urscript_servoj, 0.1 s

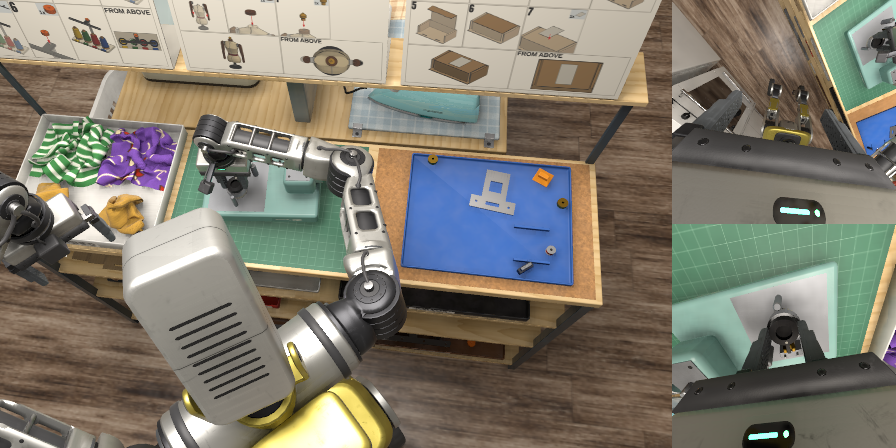R joints 72 31 -69 75 -107 96 80, 536 -190 83, 0 0 -100, 64 77 0, 38. L joints 126 29 -83 86 -57 114 -114, 386 118 422, 0 0 -100, 0 -100 0, 110. Torso joints 445. Base. Camera -152 -64 1236, 36 -20 -91, -60 -80 -7
servoj([1.2624, 0.5445, -1.2118, 1.3069, -1.8755, 1.6807, 1.3966]) # right
rq_move(167) # right
servoj([2.2063, 0.4996, -1.4554, 1.4942, -1.0023, 1.9966, -1.9853]) # left
rq_move(0) # left
set_torso([0.445])
set_base([0.000, 0.000, 0.0000])

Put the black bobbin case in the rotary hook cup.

rq_move(190) # right
set_base([0.000, 0.000, 0.0001])
